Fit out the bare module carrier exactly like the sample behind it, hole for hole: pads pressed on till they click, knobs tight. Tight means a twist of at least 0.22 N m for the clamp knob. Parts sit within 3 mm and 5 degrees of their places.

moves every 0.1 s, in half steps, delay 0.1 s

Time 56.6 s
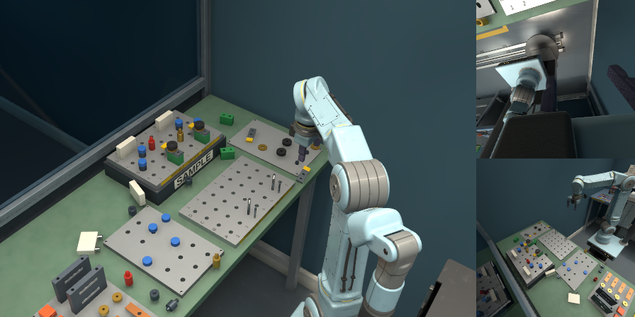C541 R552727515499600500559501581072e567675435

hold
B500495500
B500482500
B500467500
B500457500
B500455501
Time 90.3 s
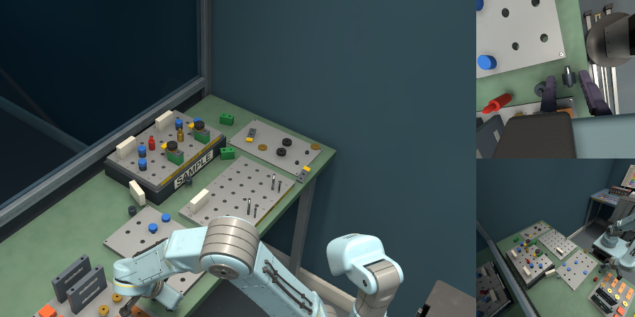C541 R465790447531587540578501438033e504690405

hold
hold
hold
R499514502
R501528503500502500500e484510508
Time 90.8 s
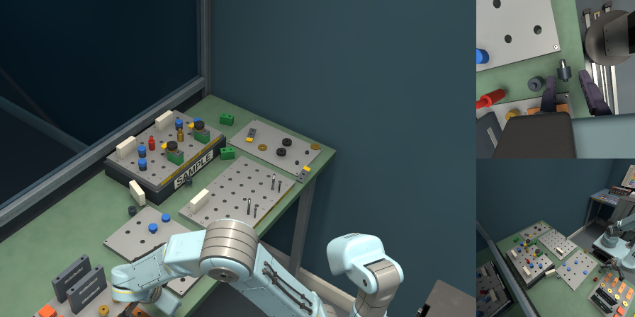C541 R465793446531587539578500438033e503691405

R501534503e479512509
R502532501e480514502
R501522498e487510499
R500508500497500501484e496504498
R500502500
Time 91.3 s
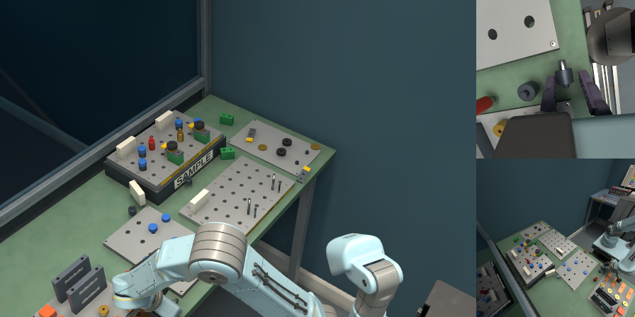C541 R465799446531587538578500437030e499693406

R500500500500500500500
hold
R500498500
R501480503499500502500
R504458510496500505490
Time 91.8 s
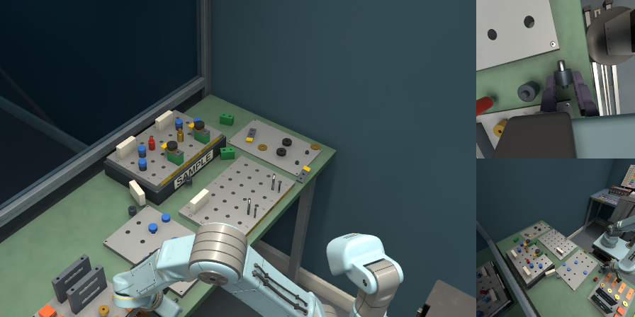C541 R465797446531587538578500437024e501692406

R513448542481498514500
R521448574468498524500
R529460588465500527500
R526474578468500526500
R523478575470498526500
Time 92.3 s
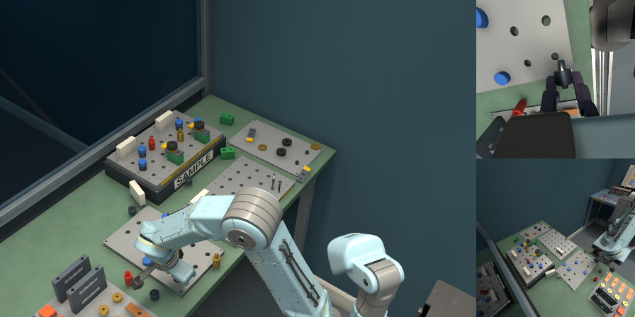C541 R471785464512598514578500438024e517683423

R524476577470498526500
R523476579468498526500
R522478576466498525500
R525476580466498525500
R526476582465498527500
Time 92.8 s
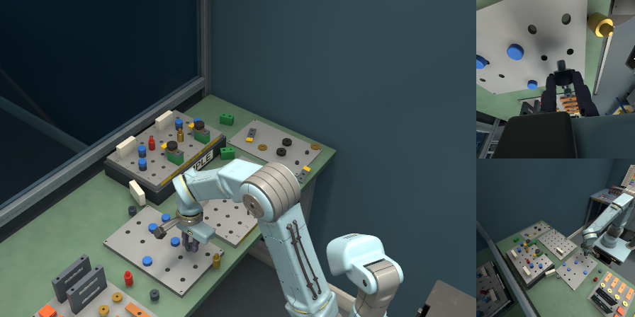C541 R477779486487598483579500439024e525684441

R529472588462498530500
R532468600458498533500
R533466603456498532500
R531468597456498532500
R531478597458498533500
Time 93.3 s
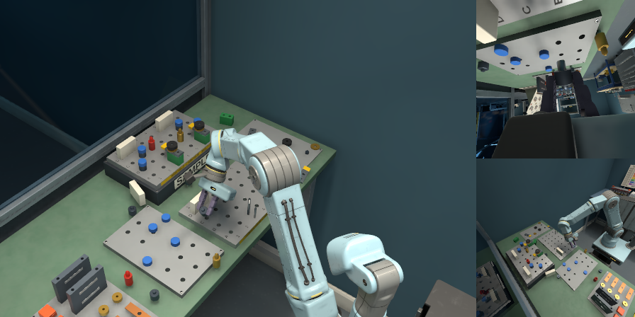C541 R485769512462577448581500441024e530696469

R531496602456498532500
R527530587462498528500
R517578557475500518500
R507596525486500507500
R501578507
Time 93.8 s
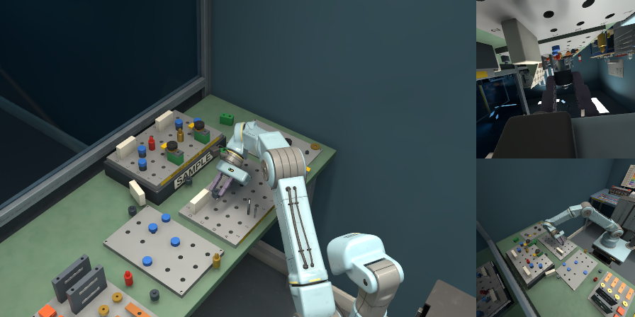C541 R491781532449550430581500441024e538721497

R502548501500500500500
R501522498
hold
hold
R498504504
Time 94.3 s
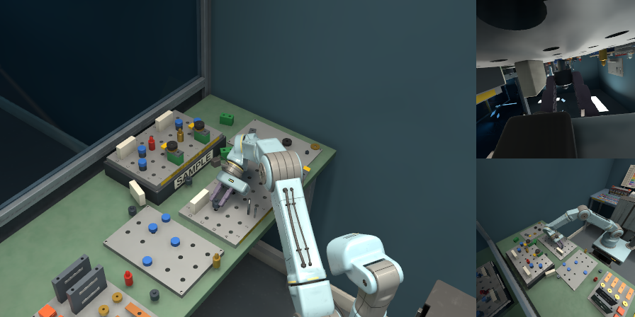C541 R491787532449550430581500441024e537724498

R498510506499500502500
R498514504
R501518503
R502520501
R500520500
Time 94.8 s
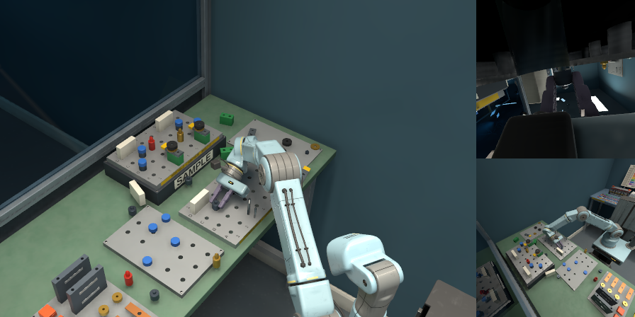C541 R491792533449549430581501441024e537727500

hold
R500504500
hold
hold
R500502500500500500510
R500502500500500500508
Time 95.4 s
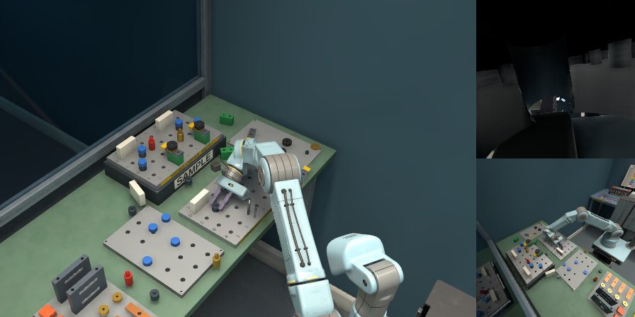C541 R491793533448549430581501441026e537728500

hold
hold
R500490500
R497470501
R496442500503500499500
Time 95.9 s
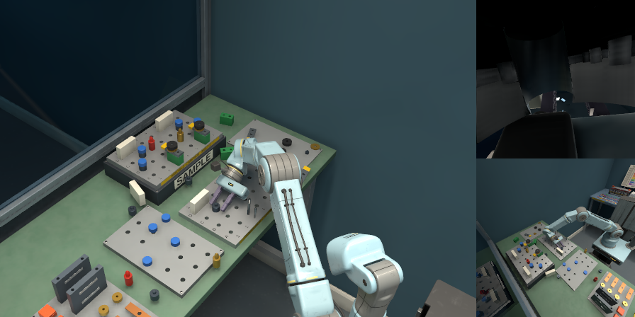C541 R491790533448549430581501441032e537727500

R495412496
R488402476507500494500
R475422446516498487500
R460456419525498482500
R455494405528498479500
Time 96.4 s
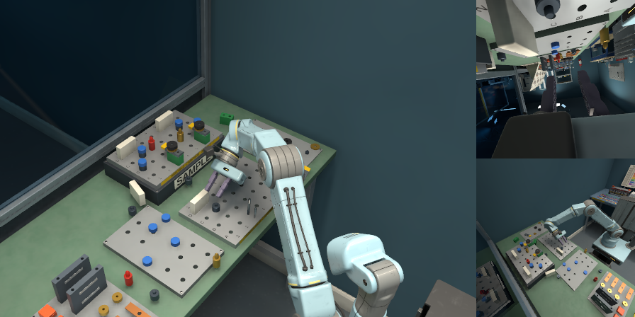C541 R486770522454561436581501442032e533707484

R455518401531498478500
R455526401531500478500
R455526401531500478500
R453528400532498476500
R454526403532498476500
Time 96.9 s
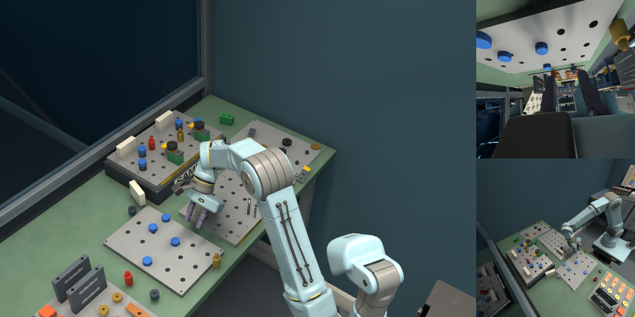C541 R471778491472587460582500443032e523691456

R454524403531498478500
R456524404531498478500
R454524403531500478500
R456524408530500480500
R457524411530498480500
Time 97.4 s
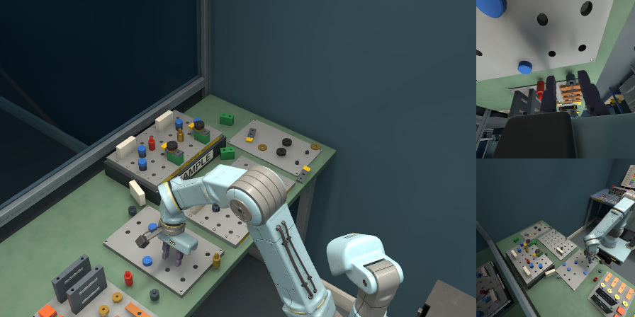C541 R460784467489598484582500443032e516686433

R459520416527498481500
R470514438519500486500
R481508462512500492500
hold
R497500497
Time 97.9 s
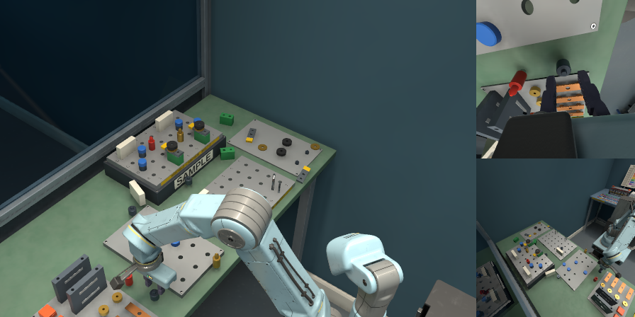C541 R454788452500600500583500444032e510687421

hold
hold
R500514500
R500528500
R500536500
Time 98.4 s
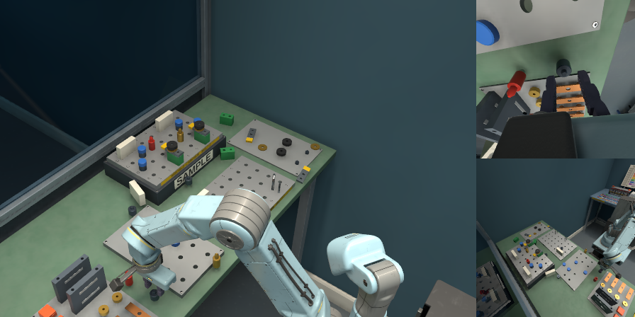C541 R453791452500600500583500444032e508688422

R500532500
R501520498
R503508499501500498485
hold
hold
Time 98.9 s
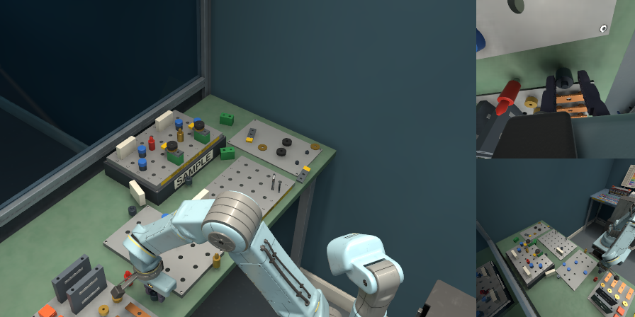C541 R454796452501600500583500444025e505690422

hold
hold
hold
R499496502500500500490
R501480503
R506462511500496500500
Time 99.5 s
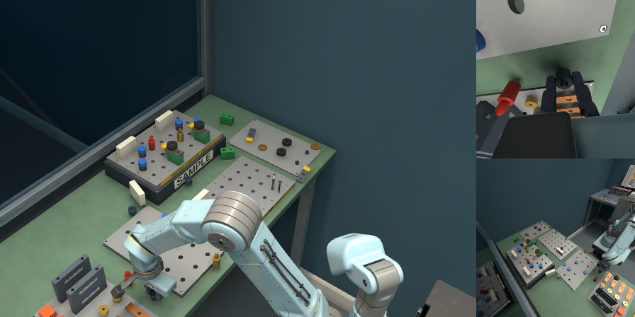C541 R454794453501600500583500444024e506689422

R528460542500484500500
R550470577498474499500
R565484599498468499500
R568498602500464500500
R570504603500462500500
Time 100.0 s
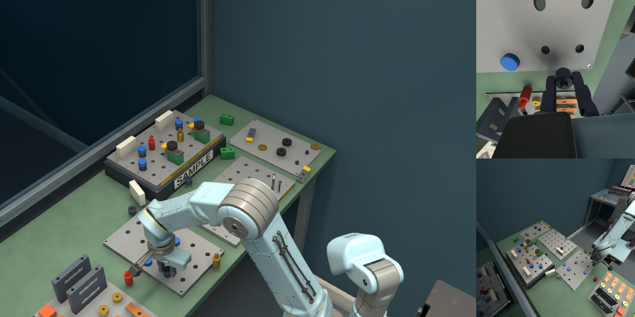C541 R467787473500600500594500467024e515686432

R568502602500464500500
R569502605500464500500
R567504604501464498500
R567504604501462498500
R564502596500464500500
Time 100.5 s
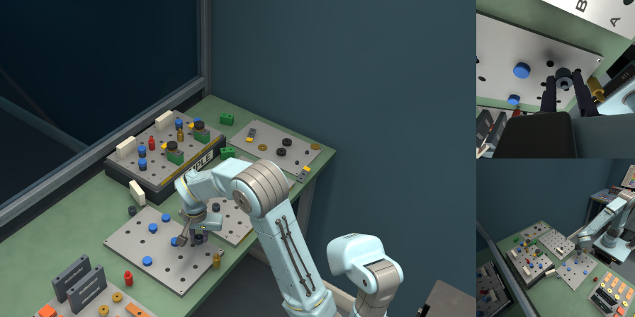C541 R484788500500600500600500498024e521688448

R549502575500474500500
R533500551500482500500
R514500523
hold
hold
